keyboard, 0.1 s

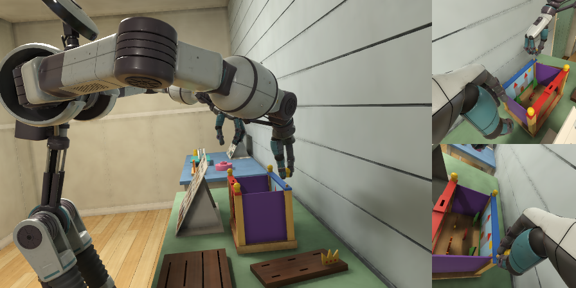R 201 232 1097, 0 100 -1, 38 1 92, 4, tips 22 44 153, 30 63 153, 6 74 155. L 41 150 1443, -12 96 -27, -91 0 41, 38, tips 21 -29 153, 30 -87 154, 6 -87 155. Base. Camera 1252, -1 11 99, 100 9 0

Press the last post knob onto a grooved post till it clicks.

R> f3 w3 x4
